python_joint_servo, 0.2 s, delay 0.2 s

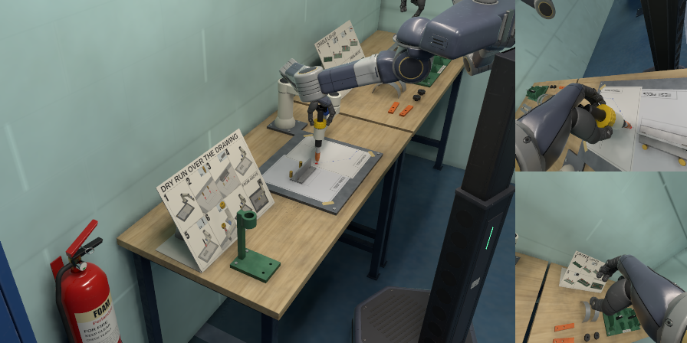R joints 48 53 -24 102 38 -90 0, 557 -360 504, 34 0 -94, 94 0 34, 41, tips 15 19 124, 23 74 125, 6 75 125, -10 40 66, -22 39 59. L joints 33 69 -96 55 114 -79 -103, 496 150 202, 0 0 -100, 47 88 0, 43, tips 15 -18 125, 24 -75 126, 6 -76 126, -10 -40 66, -22 -39 59. Torso joints 833. Base. Camera -778 1389 1161, 67 -49 -56, -60 -80 0
right.servo_j([0.840, 0.933, -0.424, 1.788, 0.659, -1.575, 0.004])
right.gripper.move(0.041)
right.move_thumb(0.015, 0.019, 0.124)
right.move_index(0.023, 0.074, 0.125)
right.move_middle(0.006, 0.075, 0.125)
right.move_ring(-0.010, 0.040, 0.066)
right.move_little(-0.022, 0.039, 0.059)
left.servo_j([0.582, 1.210, -1.668, 0.953, 1.984, -1.385, -1.797])
left.gripper.move(0.043)
left.move_thumb(0.015, -0.018, 0.125)
left.move_index(0.024, -0.075, 0.126)
left.move_middle(0.006, -0.076, 0.126)
left.move_ring(-0.010, -0.040, 0.066)
left.move_little(-0.022, -0.039, 0.059)
torso.move(0.833)
base.move(0.000, 0.000, 0.000)

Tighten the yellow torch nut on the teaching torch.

right.servo_j([0.840, 0.933, -0.424, 1.786, 0.659, -1.574, 0.003])
right.move_thumb(0.015, 0.018, 0.124)
right.move_little(-0.021, 0.039, 0.060)
left.servo_j([0.564, 1.210, -1.660, 0.924, 1.987, -1.392, -1.806])
left.gripper.move(0.025)
left.move_thumb(0.017, -0.041, 0.119)
left.move_index(0.023, -0.063, 0.123)
left.move_middle(0.005, -0.063, 0.122)
left.move_ring(-0.010, -0.040, 0.061)
left.move_little(-0.020, -0.040, 0.056)
